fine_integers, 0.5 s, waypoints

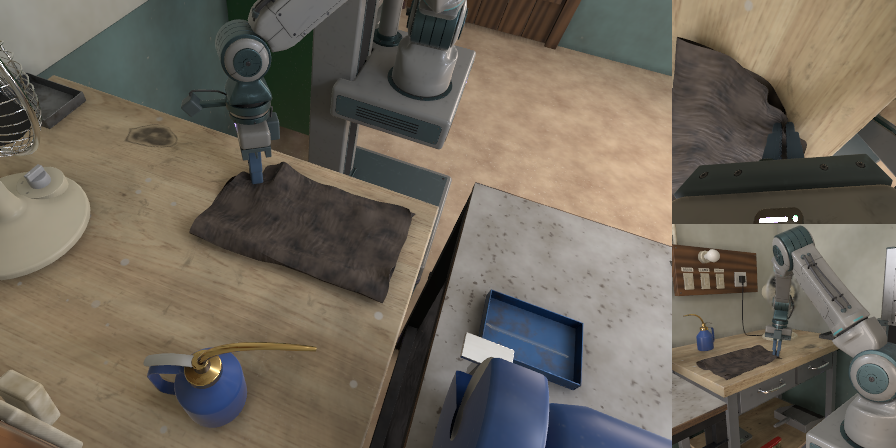R -128 -511 15, 8 -12 -99, -60 79 -14, 6. Camera 162 -979 590, -16 59 -79, 93 36 8
-12827,-51088,1513,-9838,29333,-2121,603

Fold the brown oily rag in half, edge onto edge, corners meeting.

-12836,-51100,1503,-9860,29306,-2080,779
